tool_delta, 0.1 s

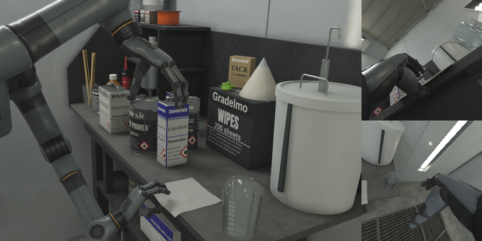R -47 197 796, 0 100 0, 96 0 -27, 96, tips 17 -13 122, 29 106 124, 6 107 125, -18 107 121. L -36 590 1049, 86 15 48, -13 99 -7, 38, tips 17 -18 124, 26 -72 124, 6 -73 124, -13 -40 67. Camera 598, 1 30 95, 100 -3 0

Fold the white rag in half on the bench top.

R500500500 L500500501500500500497t500501500i500503500m500505500r500500499
